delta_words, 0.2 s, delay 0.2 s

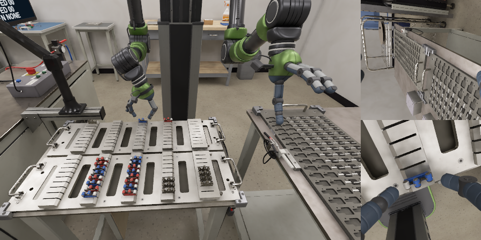R -161 444 623, -14 99 0, -97 -14 18, 70, tips 0 -34 146, 12 31 147, -12 74 147. L 272 208 335, 6 47 -88, -3 88 47, 126, tips 0 75 145, 12 -74 147, -12 -74 147. Base. Camera 512, 1 61 80, 100 -2 0

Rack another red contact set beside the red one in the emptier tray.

R left 24 up 13 near 57 tipaway 0 open 1t500499500i500501500m500500500 L right 0i500500500m500500500 B500500500
